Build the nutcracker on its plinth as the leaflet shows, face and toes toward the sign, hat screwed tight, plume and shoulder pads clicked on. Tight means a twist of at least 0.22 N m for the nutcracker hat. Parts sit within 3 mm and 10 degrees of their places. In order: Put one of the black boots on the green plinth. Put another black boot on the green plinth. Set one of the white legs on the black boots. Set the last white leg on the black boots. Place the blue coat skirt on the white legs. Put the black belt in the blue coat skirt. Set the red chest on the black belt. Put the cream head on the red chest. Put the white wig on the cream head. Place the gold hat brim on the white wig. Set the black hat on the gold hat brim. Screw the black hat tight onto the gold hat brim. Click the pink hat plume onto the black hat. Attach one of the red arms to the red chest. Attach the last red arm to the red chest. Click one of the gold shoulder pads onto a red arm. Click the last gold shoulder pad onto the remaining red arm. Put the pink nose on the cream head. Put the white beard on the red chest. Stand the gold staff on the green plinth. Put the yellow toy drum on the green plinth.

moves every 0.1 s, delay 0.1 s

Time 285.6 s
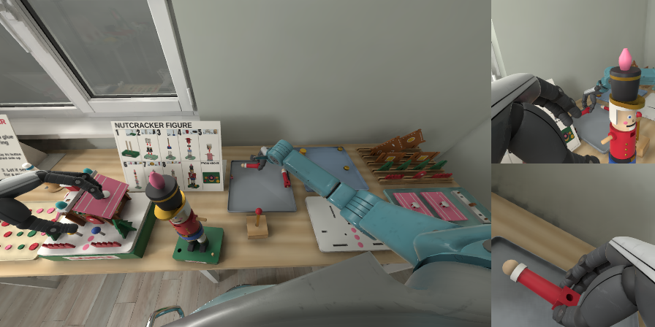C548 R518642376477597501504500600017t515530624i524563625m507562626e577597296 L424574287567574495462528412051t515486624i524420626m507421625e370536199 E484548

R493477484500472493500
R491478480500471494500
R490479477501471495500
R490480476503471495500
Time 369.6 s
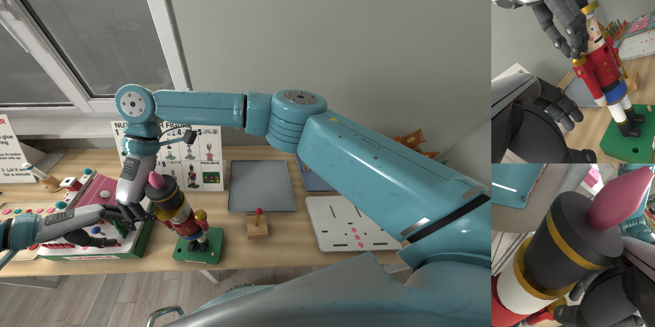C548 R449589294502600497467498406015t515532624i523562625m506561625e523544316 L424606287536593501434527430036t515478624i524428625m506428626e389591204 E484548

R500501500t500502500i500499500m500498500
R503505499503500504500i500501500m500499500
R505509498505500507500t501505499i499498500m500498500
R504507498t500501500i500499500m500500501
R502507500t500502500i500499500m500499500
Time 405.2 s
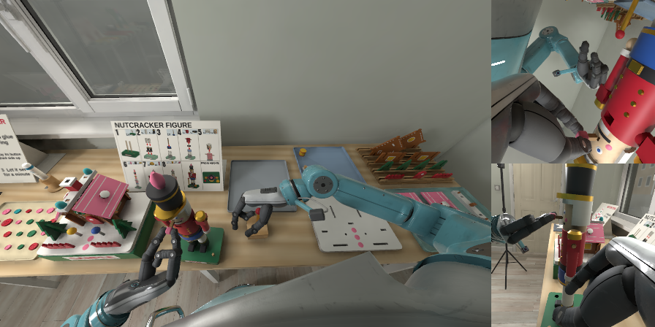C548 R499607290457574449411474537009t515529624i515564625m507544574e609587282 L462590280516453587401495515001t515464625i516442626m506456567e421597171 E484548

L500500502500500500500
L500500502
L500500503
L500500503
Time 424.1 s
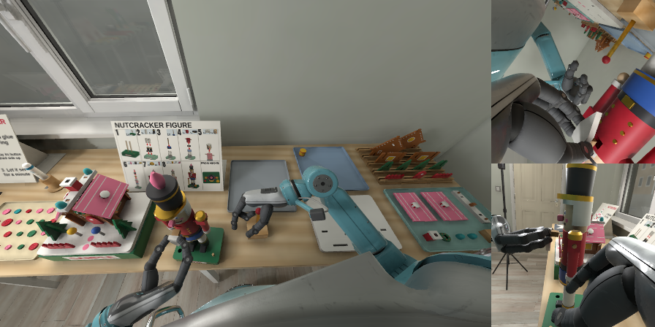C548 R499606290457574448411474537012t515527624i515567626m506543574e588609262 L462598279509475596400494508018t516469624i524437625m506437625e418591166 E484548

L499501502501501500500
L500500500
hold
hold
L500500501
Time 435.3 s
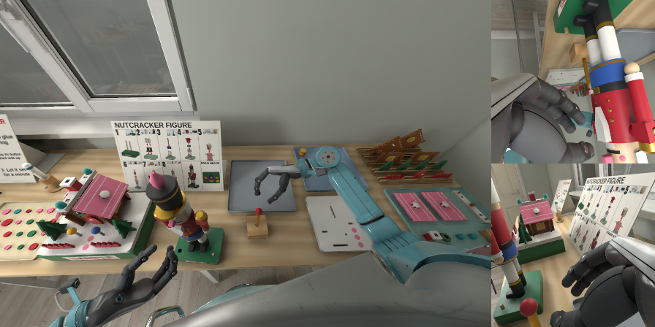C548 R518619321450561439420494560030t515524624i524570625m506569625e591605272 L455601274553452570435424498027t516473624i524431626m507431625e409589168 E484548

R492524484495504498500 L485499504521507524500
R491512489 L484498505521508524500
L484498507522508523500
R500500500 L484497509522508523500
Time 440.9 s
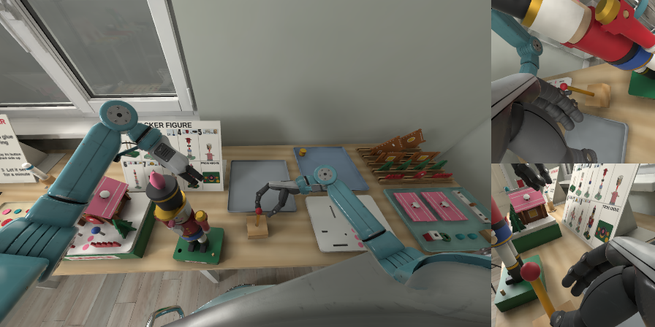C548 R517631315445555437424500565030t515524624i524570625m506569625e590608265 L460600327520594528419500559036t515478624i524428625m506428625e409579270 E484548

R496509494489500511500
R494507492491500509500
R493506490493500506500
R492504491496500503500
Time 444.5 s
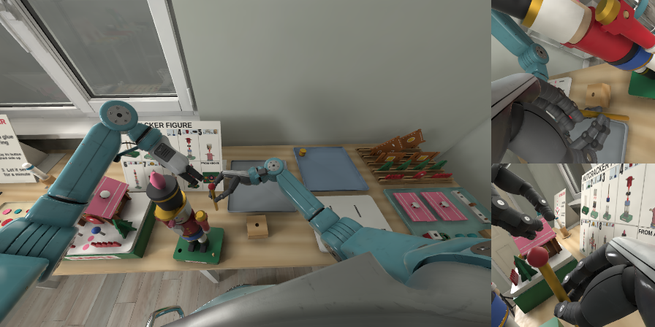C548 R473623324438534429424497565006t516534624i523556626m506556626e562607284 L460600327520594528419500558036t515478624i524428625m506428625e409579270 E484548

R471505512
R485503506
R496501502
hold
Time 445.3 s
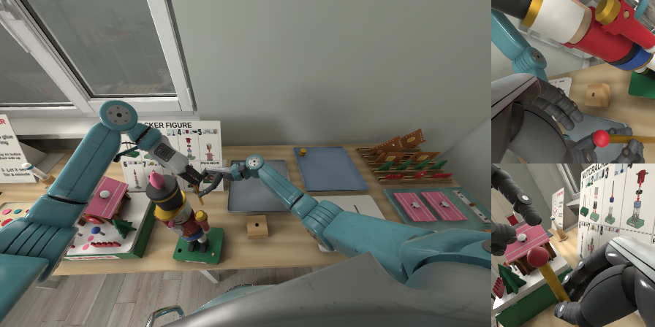C548 R460625329438537430424496565006t516534624i523556626m506556626e552603291 L460600327520594528419500558036t515478624i524428625m506428625e409579270 E484548

L501511500499500501500
L501521501498500501500
L501524501498500501500
L500522500
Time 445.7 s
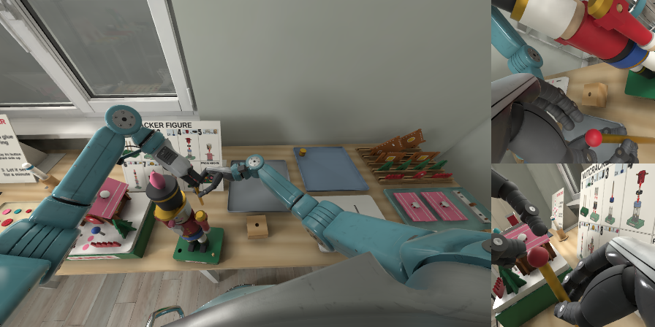C548 R460625329438537430424496565006t516534624i523556626m506556626e552603291 L460604327519594527419500558036t515478624i524428625m506428625e410581270 E484548

L500517499
L500512499
L499506500
hold
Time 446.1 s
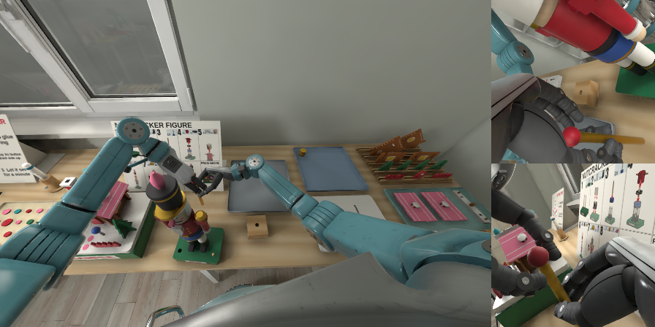C548 R460625329438537430424496565006t516534624i523556626m506556626e552603291 L460612327519595526419500558036t515478624i524428625m506428625e411583268 E484548

Rt499512496i499494498 L500500500
Lt500496500i500503500m500503500
Lt500494500i500505500m500505500
Li500505500m500505500
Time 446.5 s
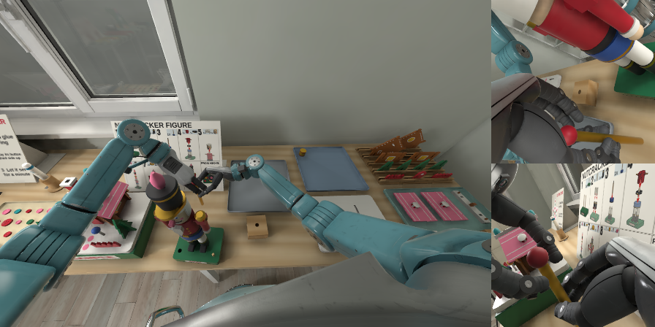C548 R460625329438537430424496565006t515534624i524556626m506556626e552603291 L460613327519595526419500558036t515478624i524428625m506428625e411583268 E484548

Lt500495500i500505500m500505500
Lt500496500i500505500m500505500
Lt500496500i500505500m500505500
Lt500496500i500505500m500505500
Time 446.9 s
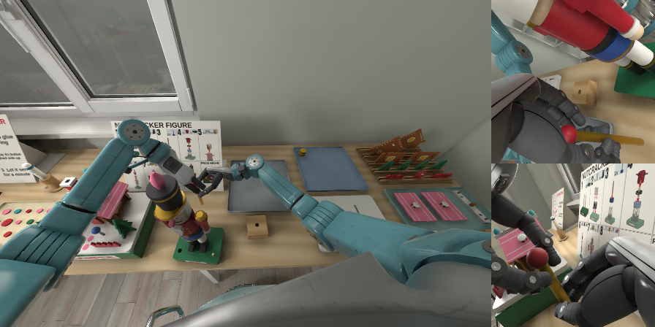C548 R460625329438537430424496565006t515534624i524555626m506556626e552603291 L460613327519595526419500558021t515471624i524435625m506435625e411583268 E484548

Lt500496500i500505500m500505500
Lt500496500i500505500m500505500
Lt500496500i500505500m500505500
Lt500496500i500506500m500506500
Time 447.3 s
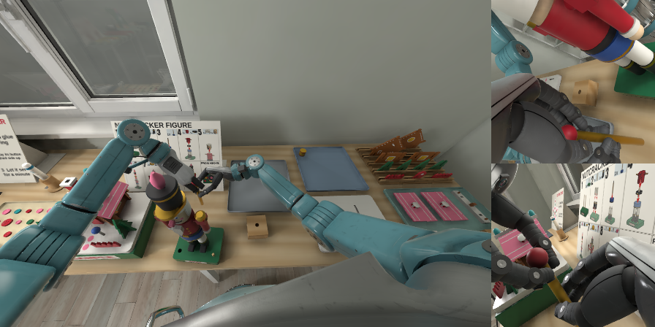C548 R460625329438537430424496565006t515534624i524555626m506556626e552603291 L460613327519595526419500558011t516466624i524441626m506441626e411583268 E484548

Lt500495500i500506500m500506500
Lt500497499i500502499m500501499
Lt500492497i499503498m500502498
Lt501488495i498504497m499504496
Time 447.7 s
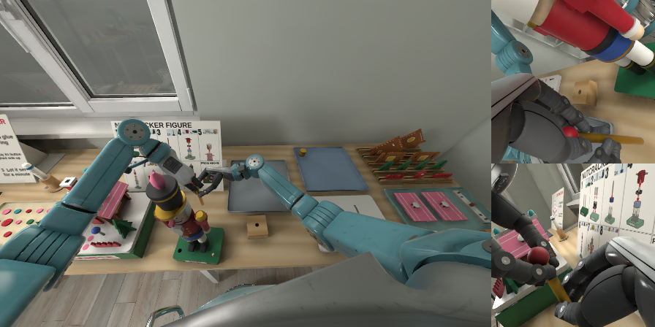C548 R460626329438537430424496565006t515534624i524555626m506556626e552603291 L460612327519595526419500558005t516465625i524445626m507445626e411583268 E484548

Li498505498m499505497
Lt501489497i498507498m499506498
hold
hold
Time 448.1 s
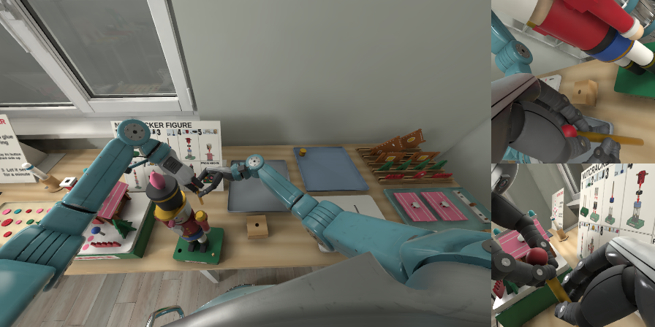C548 R460625329438537430424496565006t515534624i524555626m506556626e552603291 L460613327519595526419500558004t515463624i524444626m506445625e411583268 E484548

hold
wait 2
Rt500506498i500497499m500497499
Rt500499500i500499500m500499500
Ri500501500m500501500
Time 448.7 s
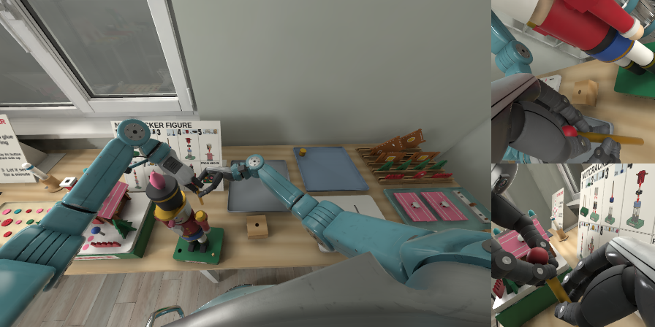C548 R460625329438537430424496565007t515534624i524555626m507556626e552603291 L460613327519595526419500558003t515463624i524444626m506445626e411583268 E484548

Rt500499500i499502500m500502500
Rt500499500i500503500m500503500
Rt500497500i500503500m500503500
Rt500492500i500510500m500509500
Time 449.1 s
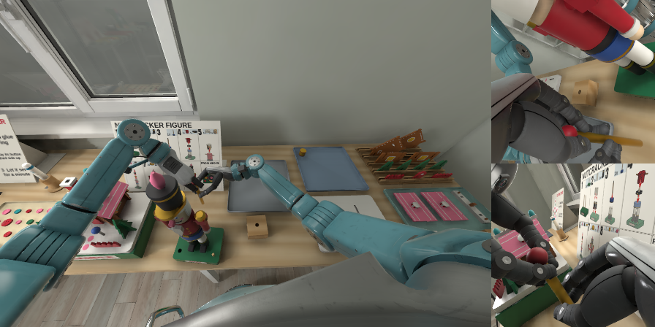C548 R460625329438537430424496565011t515532625i524558626m507559626e552603291 L460613327519595526419500558003t515463624i524444626m506445625e411583268 E484548

Rt500492500i500511500m500511500
Rt500495500
Rm500504500
Rm500501499
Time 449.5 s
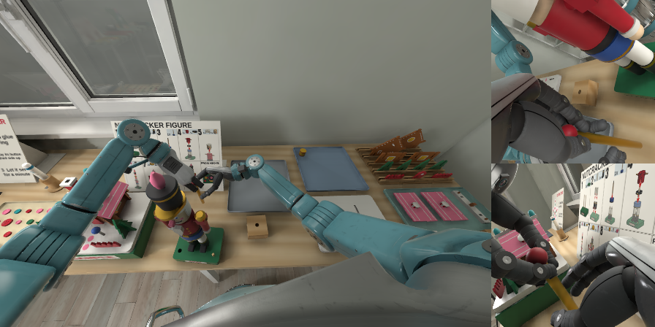C548 R460625329438537430424496565029t515525625i524568626m507569626e552603291 L460612327519595526419500558003t515463624i524444626m506445625e411583268 E484548

hold
R502498503
R506496507
R511494513
R515492518
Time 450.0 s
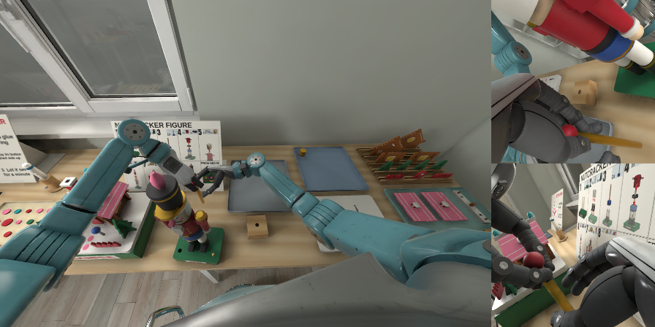C548 R462624331438537430424496565030t515524625i524569626m507570625e553602292 L460613327519595526419500558003t515463624i524444626m506445625e411583268 E484548

R513492516
R507496508
hold
hold
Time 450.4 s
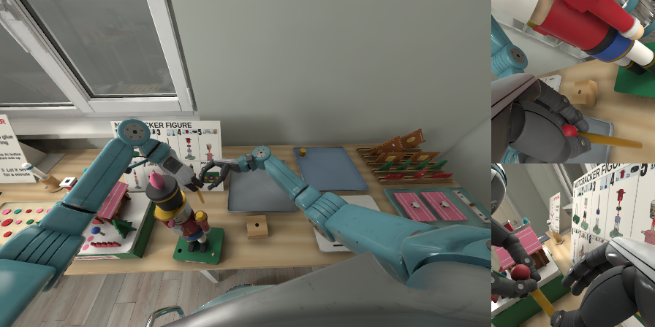C548 R466622336438537430424496565030t515524625i524569626m507570625e554600295 L460613327519595526419500558003t515463624i524444626m506445625e411583268 E484548

R510495501507499497500 L486497496500500498500
R521491500514498495500 L472493492500500496500
R529493485521497493500 L462491488500500495500
R532497467525495491500 L458491485501500494500
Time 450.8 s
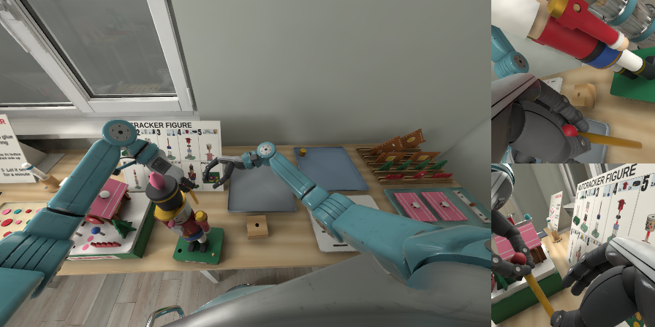C548 R472620336441549435423491563030t515524625i524569626m507570625e559600295 L453610324522594526419503558003t515463624i524444626m506445625e407583265 E484548

R532498456526495490500 L458492479501500494500e468495474
R531498453527495490500 L462494473501500494500e467495469
R530500453527494491500 L469496466500501493500
R530500454526494491500 L477498460500501493500
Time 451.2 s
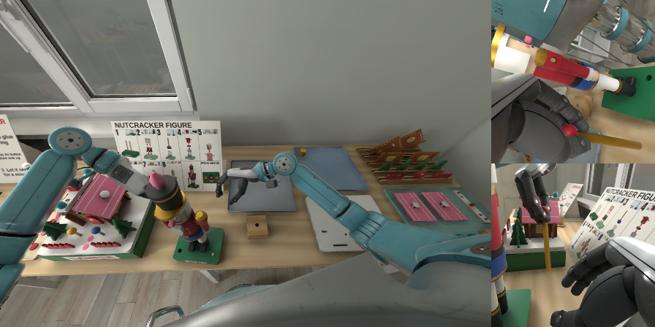C548 R487620319455579459417480552030t515524625i524569626m507570625e581604285 L436607314531591528419509558003t515463624i524444626m506445625e394582254 E484548

R527500457524495491500 L484500457501500494500
R523500462521495493500 L489501456501500494500
R513500477512497496500 L492504455500500493500t500489496i499507497m500504498
L497507457500500493500
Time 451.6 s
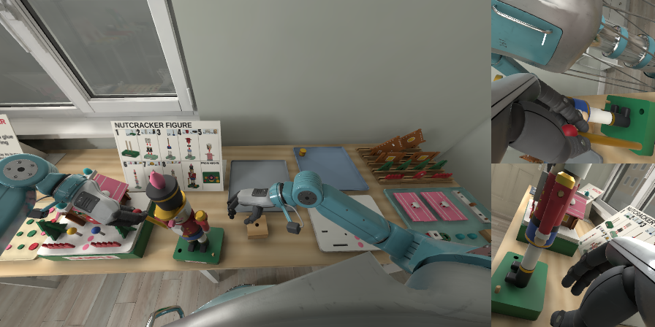C548 R497621304466592483412474539030t515524625i524569626m507570625e598601273 L430607298538588529420515559003t515463624i524444626m506445625e385584235 E484548

L507514467500501494500
R500500501 L516520480500501495500
L518519492500500496500
L515514500500500497500
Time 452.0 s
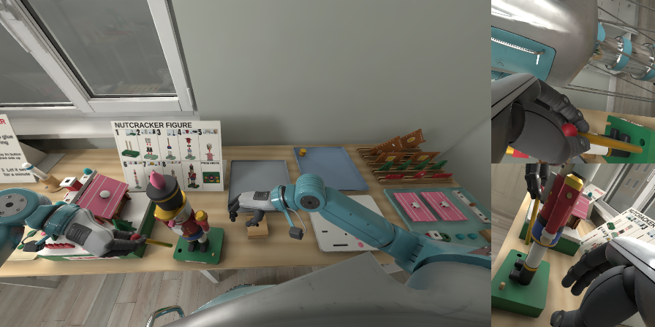C548 R498621302467593486411474538030t515524625i524569626m507570625e599601271 L434613284546583530422522559002t515462624i524445625m506445626e383585219 E484548

L509508502
L503503501500500499500
hold
hold
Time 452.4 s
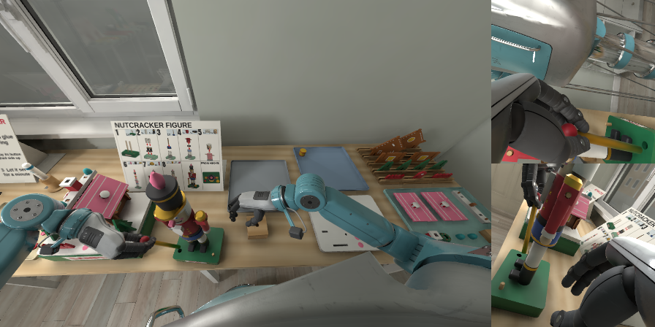C548 R498621302467593486411474538030t515524625i524569626m507570625e599601271 L437616284548582530423524559002t515462624i524445625m506445626e386588219 E484548

L499503500497502499500
L499505500495504498500
L499505500
L499503500499501500500
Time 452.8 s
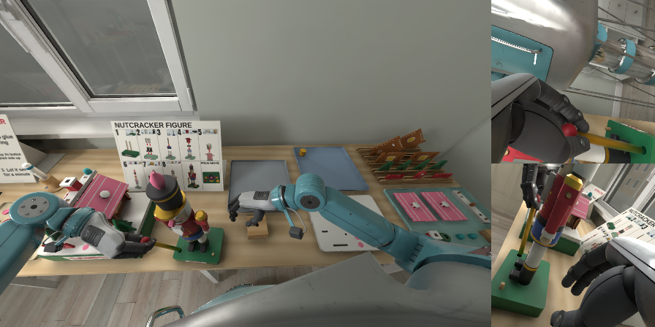C548 R498621302467593486411474538030t515524625i524569626m507570625e599601271 L437617284551582526425527560002t515462624i524445625m506445626e386589221 E484548

L500502499
L500502500
L499502500
L499502499t501491497m500505497
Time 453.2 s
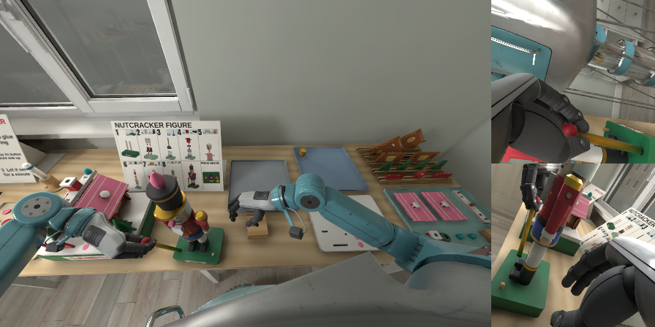C548 R498621302467593486411474538030t515524625i524569626m507570625e599601271 L437618284551582524426528561002t515462624i524445625m506445626e387589221 E484548

L498501499
L498501499
hold
hold
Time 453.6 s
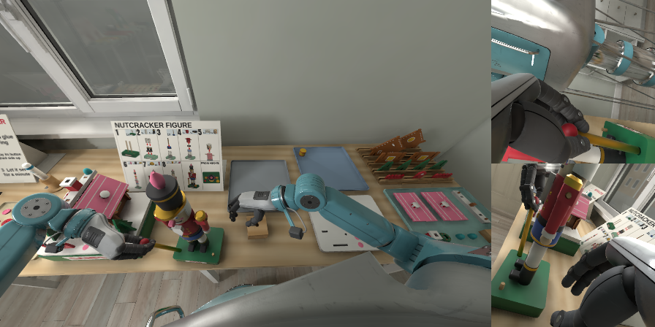C548 R498621302467593486411474538030t515524625i524569626m507570625e599601271 L436619283551582524426528561002t515462624i524445625m506445625e386589221 E484548

hold
L502499502500502502500
L503497503500503503500
L501498501500503502500
L499499500
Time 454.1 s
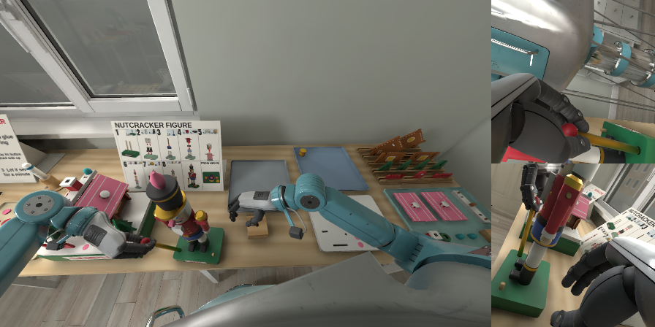C548 R498621302467593486411474538030t515524625i524569626m507570625e599601271 L437618284550584523426526562002t515462624i524445625m506445625e387589222 E484548

L498500499
L498500499
L499501500
L499502500
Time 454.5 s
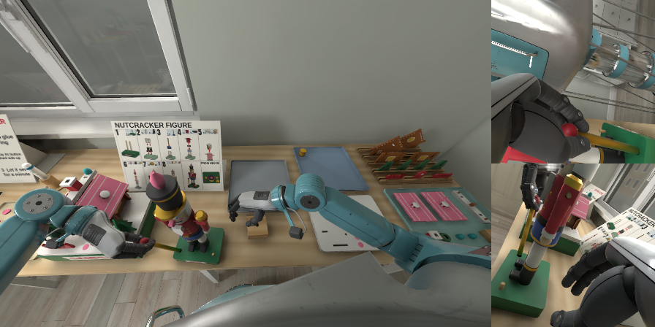C548 R498621302467593486411474538030t515524625i524569626m507570625e599601271 L436618283549584523427526563002t515462624i524445625m506445625e386589223 E484548

hold
L500501500
L500501500
hold
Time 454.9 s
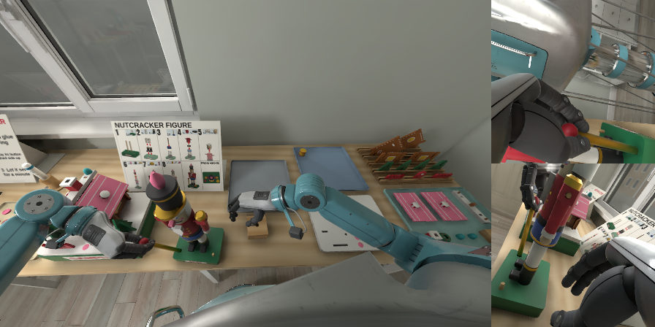C548 R498621302467593486411474538030t515524625i524569626m507570625e599601271 L436619283549584523427526563002t515462624i524445625m506445625e386589223 E484548

hold
hold
L505498501501501504500
L509496502501502507500
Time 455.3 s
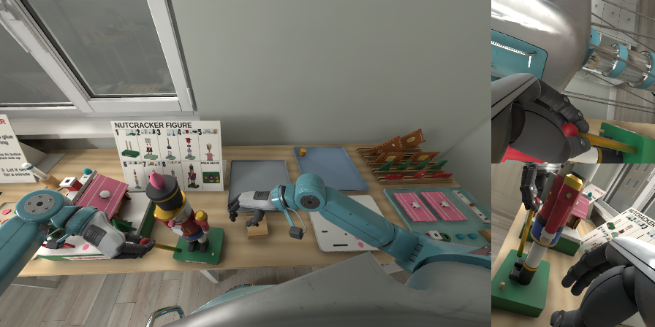C548 R498621302467593486411474538030t515524625i524569626m507570625e599601271 L436619283549584523427525564002t515462624i524445625m506445625e387589223 E484548

L512496503501502508500
L513497503501500508500
L514498503500499508500
L514498504500499508500
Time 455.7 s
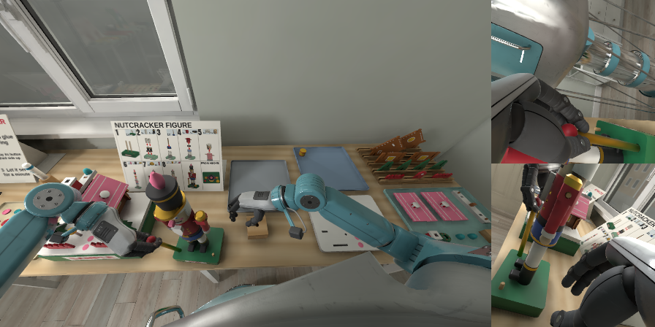C548 R498621302467593486411474538030t515524625i524569626m507570625e599601271 L441618285539589523426516565002t515462624i524445625m506445625e387589226 E484548

L513499504500500507500
L512500503501500507500
L510502502500500507500
L508504502499500506500
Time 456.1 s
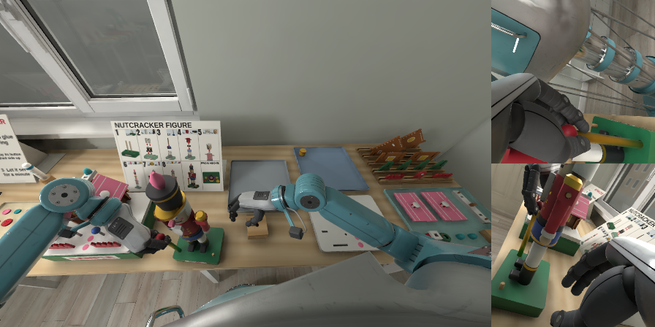C548 R498621302467593486411474538030t515524625i524569626m507570625e599601271 L446618286528593523424507565002t515462624i524446625m506445625e389590231 E484548

L505506502499500504500
L502506501
L500506500
L500506500
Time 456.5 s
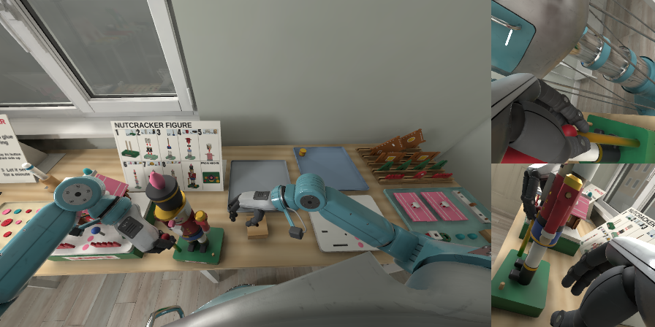C548 R498621302467593486411474538030t515524625i524569626m507570625e599601271 L447620287523595522424504565002t515462624i524446625m506445625e390590233 E484548

hold
hold
hold
R512502516502503497500t500495500i500505500m500505500 Lt501495499i499503499m500502499
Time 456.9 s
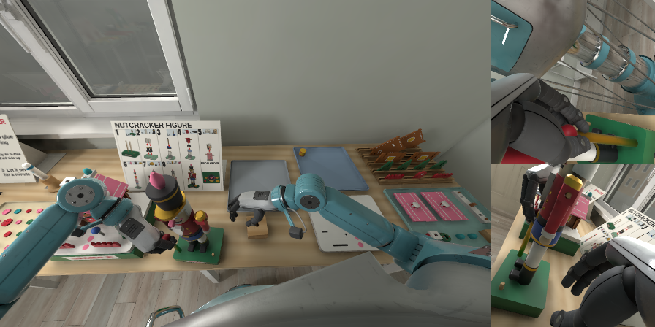C548 R498621302467593486411474538030t515524625i524569626m507570625e599601271 L447622287523595522424504565002t515462624i524446625m506445625e391591233 E484548

R524504533503507495500t500491500i500509500m500509500 Lt499500500i500501500m500501500
R530505541503509493500 Lt500501500i500499500m500499500
R531505542503509493500 Lt500499500m500500499
R531504543503509493500 Lt500500499m500499500
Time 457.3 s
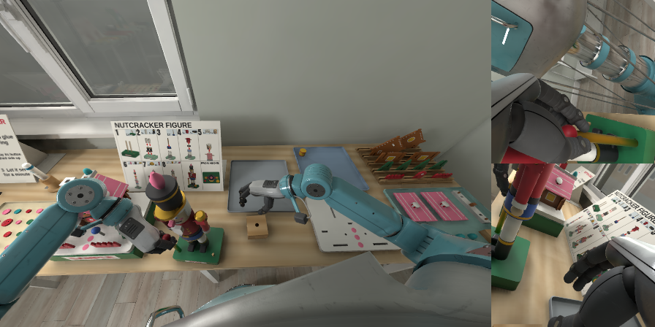C548 R508623316473596492413480545046t515516625i524578626m507578625e603597274 L447621287524595522424504565005t515464624i524445625m506444626e390591233 E484548

R532504543503510493500 Lt500499500m500501500
R532504543503510492500 Lt500505500i500494500m500494500
R532504543504510492500 Lt500513500i500487500m500487499
R531503543504510492500 Lt500519499i499480499m500481498
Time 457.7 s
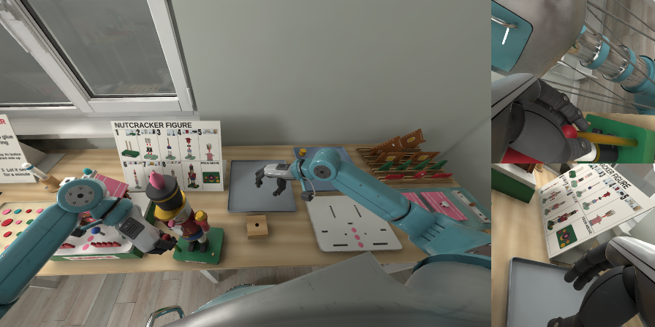C548 R521624333482598498418486555048t515516625i524578626m507579625e607592278 L447622287524595522424504565007t515465624i524443625m506443626e390591233 E484548

R531503544503510493500 Lt500518500i499481500m500482500
R531503543503509493500 L498500498t500511500i500489500
R531504542504509492500 L496500495m501495501
R531505543504510492500 L494500492
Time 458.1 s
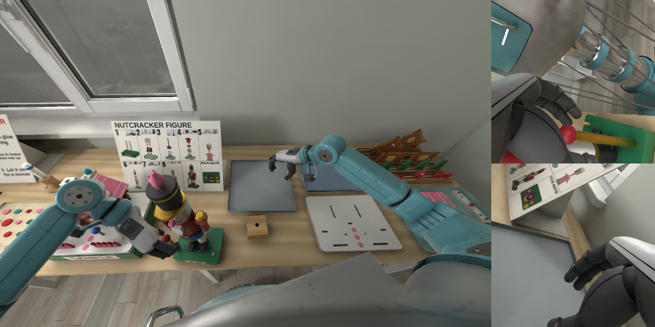C548 R536626354494600506426492567048t515515625i524578626m507579625e607588283 L447622286523595522424504565049t515485624i524421625m506421625e390591233 E484548

R531505544503510493500 L492499490
R530505544503510492500 L488498487
R530505544504509492500 L485494485
R531505543504509492500 L483482491
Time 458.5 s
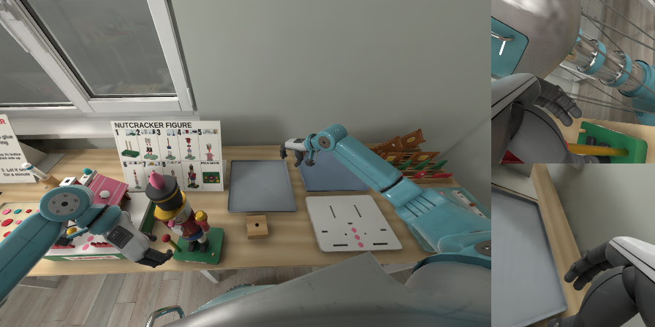C548 R550628373507599510436497577048t515515625i524578626m507579625e603587290 L443621281524595522424504565050t515486624i524421625m507421625e387589228 E484548

R531505543504510493500 L483469500
R531506543504510493500 L483463506
R531508543504509492500 L485463508
R531510544504509492500 L487468508
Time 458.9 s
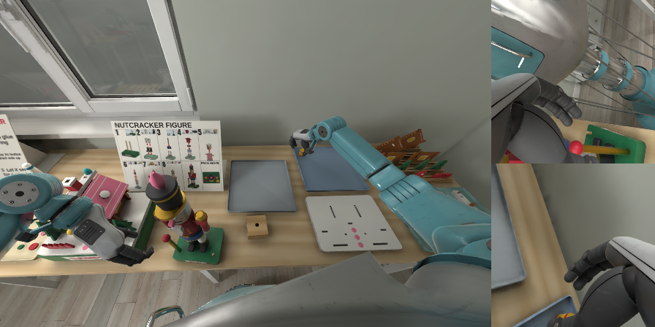C548 R564631392518598513447499585048t515515625i524578626m507579625e596585298 L435608281523595523424504564050t515486624i524421625m507421625e382583227 E484548

R528512542504510492500 L490475506e492484510
R519520528503508493500 L495486504e494487505
R508526513503505495500
R502518504
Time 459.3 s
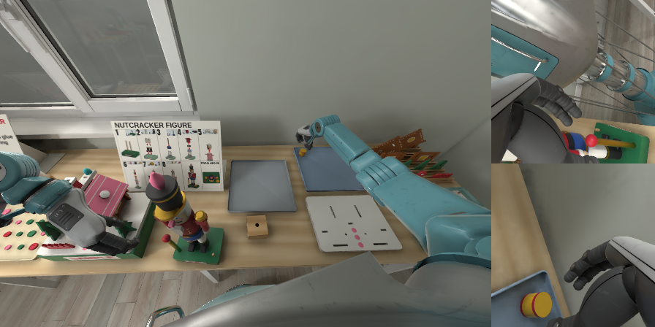C548 R575638406529595513458500591048t515515625i524578626m507579625e584581308 L432599283523595522424504565050t515486624i524421625m507421625e380577230 E484548

R500507501501501499500
L500500500
hold
hold
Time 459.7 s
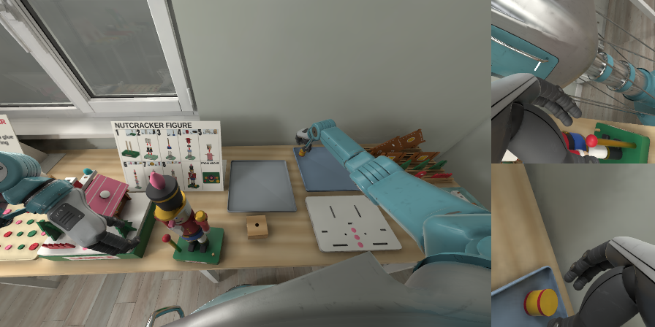C548 R575641407531594514460500592048t515515625i524578626m507579625e581581309 L432599283524595522424504565050t515486624i524421625m507421625e380577231 E484548

hold
R499510500
R499518500
R500519501
R501515501
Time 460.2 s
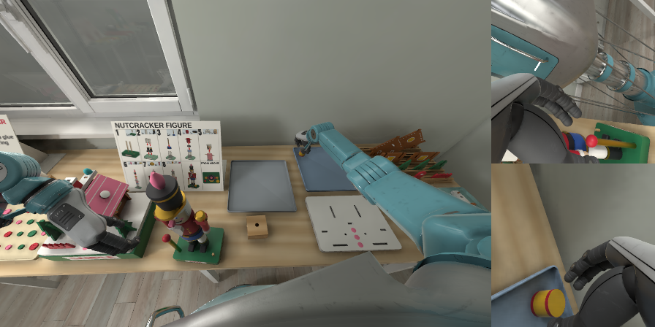C548 R575645407531594514460500592048t515515625i524578626m507579625e579581310 L432599283524595522424504565050t515486624i524421625m507421625e380577231 E484548

R500512500
R500508500
R500504500
Rt501504500i500496500m500497500
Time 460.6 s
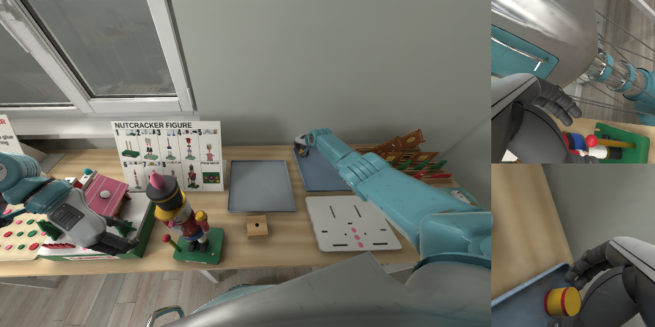C548 R575650407531594514460500592048t515515625i524578626m507579625e574580312 L432599283524595522424504565050t515486624i524421625m507421625e380577231 E484548

R500501500t501510500i500491500m500492500
R500501500t500513500i500487500m500488500
Rt500511500i500493500m500488500
Rt500504500i500493499m500495500
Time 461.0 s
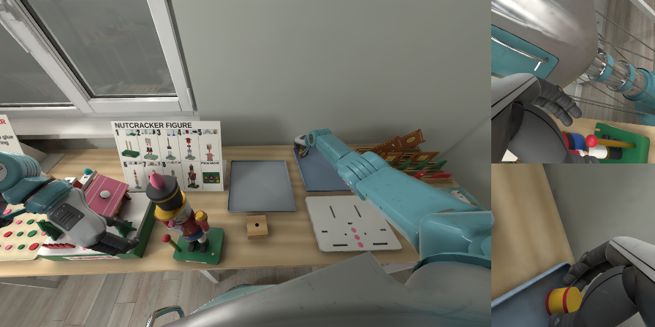C548 R575651407531594514460500592032t515524625i524570626m507571625e574580312 L432599283524595522424504565050t515486624i524421625m507421625e380577231 E484548

Rt500501499i500496499m500500499
Rt501506498i499495499m500498499
R500498500t501512497i499494499m499496499
R500494500t501513497m499495499
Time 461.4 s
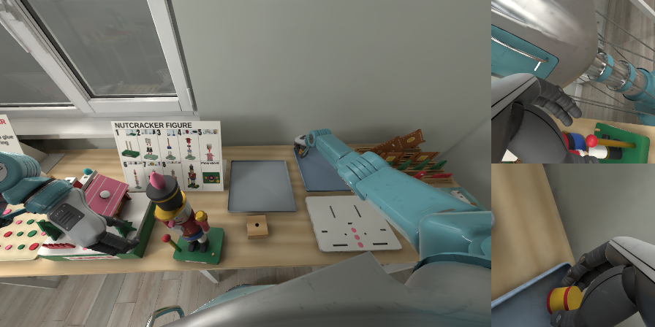C548 R575651407531594514460500592027t515525624i524566626m507568625e574580312 L432599283524595522424504565050t515486624i524421625m507421625e380577231 E484548

R500490500i499493498
R500488500t501512497i499492498m500494498
R500487500
R501488500
